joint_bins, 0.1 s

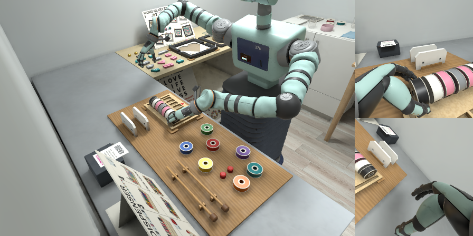R joints 75 107 -60 119 100 -63 58, 492 -383 182, 0 0 -100, 100 0 0, 68, tips 13 -1 105, 20 80 105, 6 79 105. L joints 80 43 -76 99 47 -46 124, 572 -41 53, 1 -67 -74, -100 -1 0, 56, tips 12 -5 104, 20 -74 105, 6 -73 105. Torso joints 192. Base. Camera 1026 655 704, -44 -65 -62, -80 59 -6

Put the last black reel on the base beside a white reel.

128 128 128 128 128 128 128 214 128 128 128 128 128 128 128 128 128 128 128 128 128 128 128 128 200 128 128 128 128 128 128 128 128 128 128 128 128 128
